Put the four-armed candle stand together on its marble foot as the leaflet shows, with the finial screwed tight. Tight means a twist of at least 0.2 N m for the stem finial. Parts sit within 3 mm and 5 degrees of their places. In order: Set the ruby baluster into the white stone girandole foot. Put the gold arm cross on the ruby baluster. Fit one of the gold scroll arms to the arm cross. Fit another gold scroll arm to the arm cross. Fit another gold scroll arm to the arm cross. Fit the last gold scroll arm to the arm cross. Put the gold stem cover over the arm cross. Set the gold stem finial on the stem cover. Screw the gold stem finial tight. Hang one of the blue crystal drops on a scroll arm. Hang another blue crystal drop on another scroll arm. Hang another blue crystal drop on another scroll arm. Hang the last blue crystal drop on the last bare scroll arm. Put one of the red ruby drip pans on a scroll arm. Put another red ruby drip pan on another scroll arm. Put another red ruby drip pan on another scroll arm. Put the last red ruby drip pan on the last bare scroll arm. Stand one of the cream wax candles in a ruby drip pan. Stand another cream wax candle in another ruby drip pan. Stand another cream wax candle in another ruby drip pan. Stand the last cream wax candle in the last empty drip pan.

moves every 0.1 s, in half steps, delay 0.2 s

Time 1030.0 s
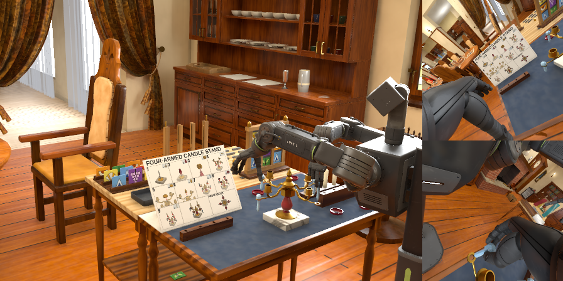C516 R609667699501600500463500407014t512525604i520550605m506553605r492536548l481535544e657633783 L536641649500600500571500430081t513510603i518411604m503410605r489410602l476412586e603606578

R506500504
hold
hold
hold
hold
R501492497502500499500t501506499r500500501l501499501
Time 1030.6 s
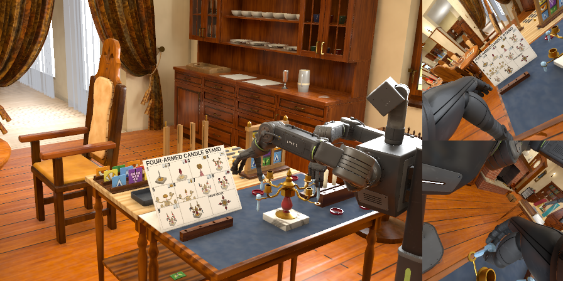C516 R610667700501600500463500407014t511525604i520550605m506553605r492536548l481535544e657633783 L536641649500600500571500430081t513510603i518411604m503410605r489410602l476412586e603606578

R500486496505500496500
R499486494509500490500e479474483
R499490494512500484500e472470475
R499494494513500481500e471470473
R499496494512500484500
R502498495510500489500
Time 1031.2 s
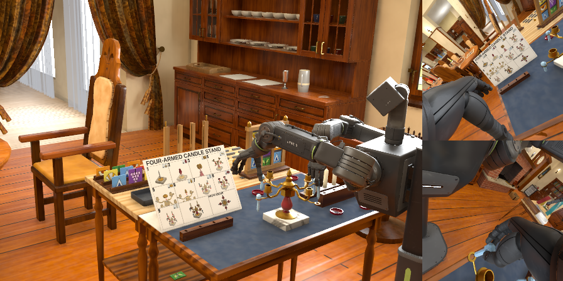C516 R609666699506600504464506407014t512525604i520550605m506553605r492536549l482534545e655630781 L536641649500600500571500430081t513510603i518411604m503410605r489410602l476412586e603606578

hold
hold
hold
hold
R501512502499500498500
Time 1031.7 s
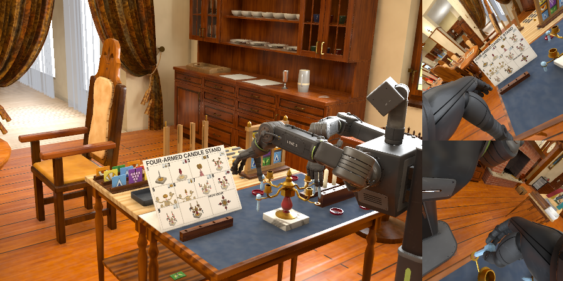C516 R609665698514599510464515408014t512525604i520550605m506553605r492536549l482534545e651626777 L536641649500600500571500430081t513510603i518411604m503410605r489410602l476412586e603606578

R501524502501500497500
R501536502
R503546501
R503558501
R503568501
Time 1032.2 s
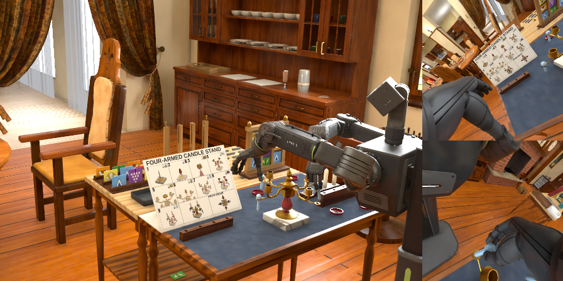C516 R609669699515598511464516408014t512525604i520550605m506553605r492536549l482534545e651628777 L536641649500600500571500430081t513510603i518411604m503410605r489410602l476412586e603606578

R503564501
R503554501
R503534501t501506498m499495498
hold
hold
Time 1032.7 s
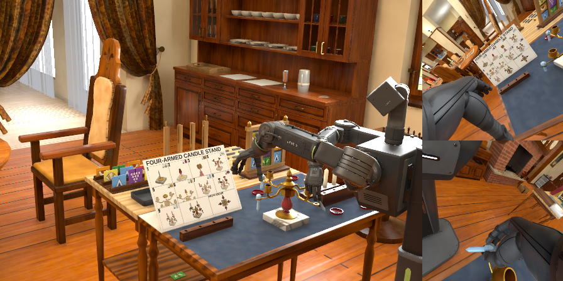C516 R609682699515598511465516408014t512525604i520550605m506553605r492536549l482534545e650635778 L536641649500600500571500430081t513510603i518411604m503410605r489410602l476412586e603606578

Rt500508498
Rt500509498i499498500m500495498r500500499l500501499
hold
R502492499r500500498
R502480499l500500499
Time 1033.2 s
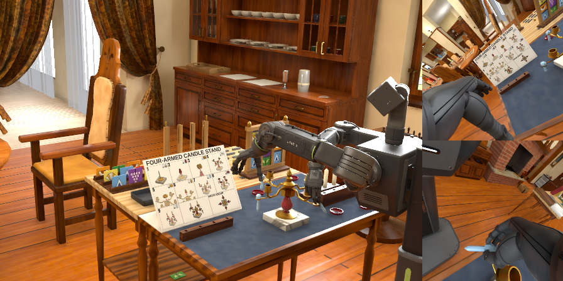C516 R609683699515598511465516408014t513525604i520550605m505553605r492536549l482534544e651636778 L536641649500600500571500430081t513510603i518411604m503410605r489410602l476412586e603606578

R502468499r500501499
R502460499e499474498
R504456500t499506498e498472496
R504456500r500500501l500500501e502470499
R504456500r500499501
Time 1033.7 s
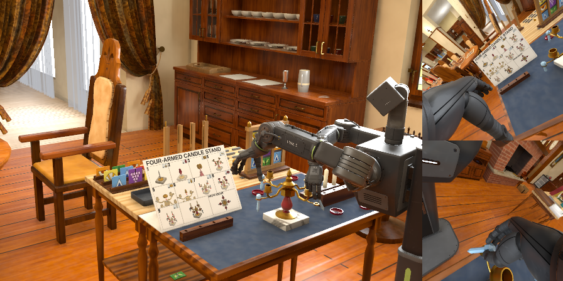C516 R609678699515598511464516408013t513526604i520550605m505553605r492536547l482535543e651634778 L536641649501600500571500430081t513510603i518411604m503410605r489410602l476412586e603606578

R503456501m500496499
R502456499
R503456501
R504464500
R504476500
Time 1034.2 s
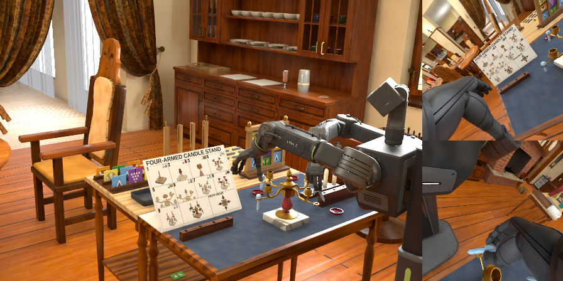C516 R609669699515598511464516408014t512525604i520550605m505553605r492535548l481535544e651629778 L536641649500600500571500430081t513510603i518411604m503410605r489410602l476412586e603607579

hold
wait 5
R502498499
hold
hold
hold
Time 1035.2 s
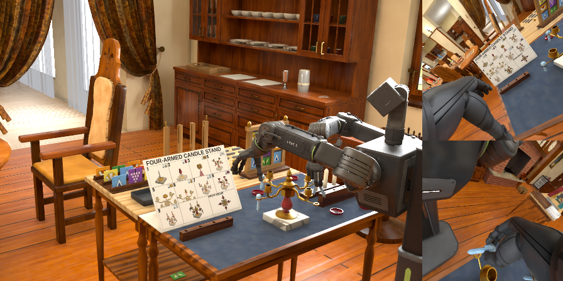C516 R609665699515598511464516408014t512525604i520550605m506553605r492535548l481535544e651626777 L536641649500600500571500430081t513510603i518411604m503410605r489410602l476412586e603607579

R502500495506500499500e490480487
R499502492514500498500e484464479
R495504489519500498500e477454468
R495510489519498498500e479456468
R497518493
R501528497508500499500
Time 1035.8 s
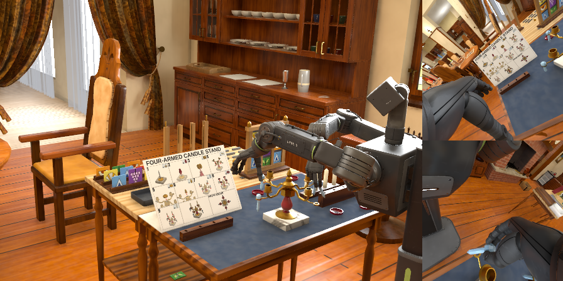C516 R608666698516597518465523409014t512525604i520550605m506553605r492535548l481535544e649622775 L536641649500600500571500430081t513510603i518411604m503410605r489410602l476412586e603606578

R503538501
R504548500
R504556500
R506558499
R506554499
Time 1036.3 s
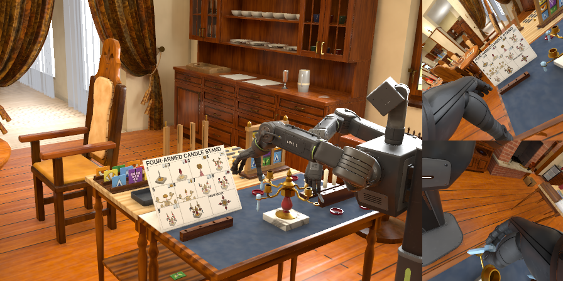C516 R608673697517596523465527410014t512525604i520550605m506553605r492535548l481535544e647621772 L536641649500600500571500430081t513510603i518411604m503410605r489410602l476412586e603606578

R504542500e498532505
R503528501
R503512501i500499500m499495498r500500501l501500501
hold
hold
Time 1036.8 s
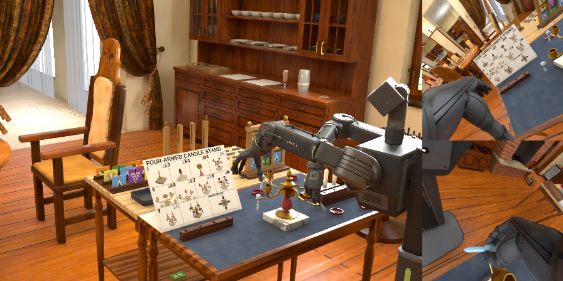C516 R608682697517596523465527410014t512525604i520550605m506553606r492535548l481535544e646627772 L536641649500600500571500430081t513510603i518411604m503410605r489410602l476412586e603606578

R500500500t500508498i500498499m500494497
R497500499t500509498r500500499l500500499
Rr500501498
Rl500500498
hold
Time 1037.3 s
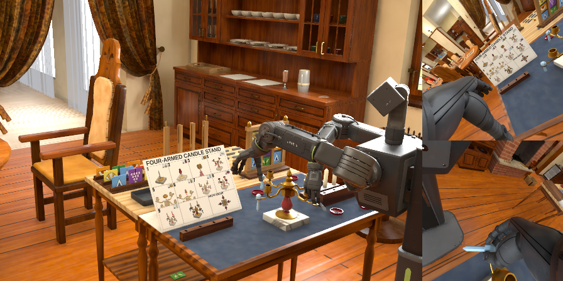C516 R608683697517596523465527410014t512525604i520550605m505553605r492536548l482535544e646628772 L536641649500600500571500430081t513510603i518411604m503410605r489410602l476412586e603606578

hold
R502484499
R502466499
R500452500
R502444499t499507498
R504440500t499506498i499499500m500495498l500500501
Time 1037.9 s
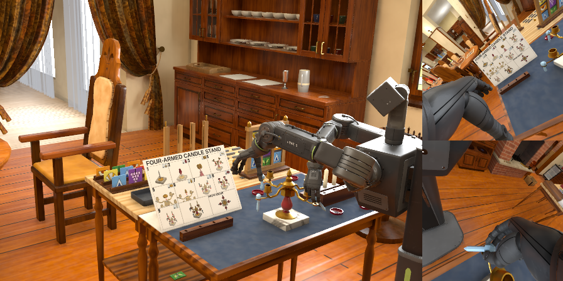C516 R608681697517596523465527410013t512525604i520550605m505553605r492536547l482535543e646627772 L536641649500600500571500430081t513510603i518411604m503410605r489410602l476412586e603606578

R504442500499500503500r500499501
R504452500497498508500
R504464500495498513500
R505478502493498523500
R508488503490498533500
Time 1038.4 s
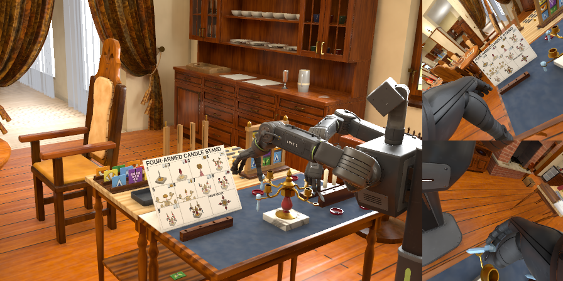C516 R608669697515596522465526410014t512525604i520550605m505553605r492535548l482535544e647622772 L536641649500600500571500430081t513510603i518411604m503410605r489410602l476412586e603606578

R509496505487496541500
R509498505486496543500e544508540
R509500505484496544500
R509500505486496543500
R508498503487496541500
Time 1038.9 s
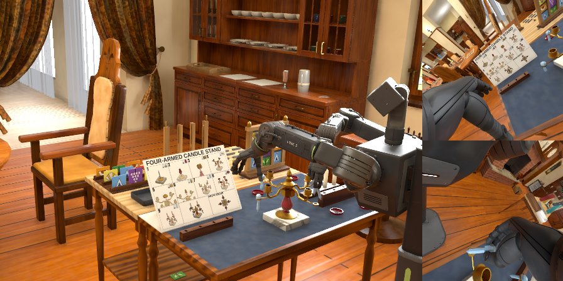C516 R608667698493599516462512408014t512525604i520550605m505553605r492535548l482535544e653622778 L536641649501600500571500430081t513510603i518411604m503410605r489410602l476412586e603606578

R508498503488496533500
R507498501493496523500
hold
hold
hold
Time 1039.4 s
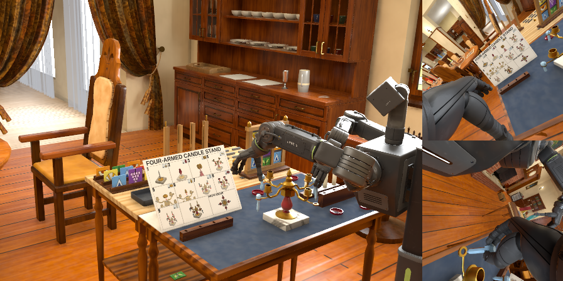C516 R608667698467594507464494407014t512525604i520550605m505553605r492535548l482535544e661626785 L536641649500600500571500430081t513510603i518411604m503410605r489410602l476412586e603606578

hold
hold
R506508499
R508518499501502502500
R508528499
R505534498
